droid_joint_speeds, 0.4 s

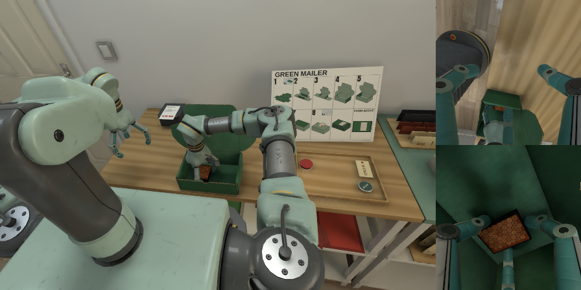R joints 87 4 -103 88 -121 92 118, 463 58 819, 1 0 -100, -50 87 -1, 63, tips 0 -40 147, 32 18 146, -36 20 147. L joints 103 57 -93 114 -119 117 63, 438 294 990, 0 0 -100, 70 71 0, 100, tips 0 58 147, 50 -29 146, -50 -29 146. Torso joints 324. Base. Camera -69 -185 1506, 70 21 -69, 19 -98 -11

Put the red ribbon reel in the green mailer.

[0.00, 0.00, 0.00, 0.00, 0.00, 0.00, 0.00, 0.49, 0.000, -0.009, 0.000, 0.011, 0.007, 0.000, -0.005, 0.007, 0.000, 0.00, 0.00, 0.00, 0.00, 0.00, 0.00, 0.00, 0.29, 0.000, 0.000, 0.000, 0.000, 0.000, 0.000, 0.000, 0.000, 0.000, 0.000, 0.000, 0.000, 0.000]
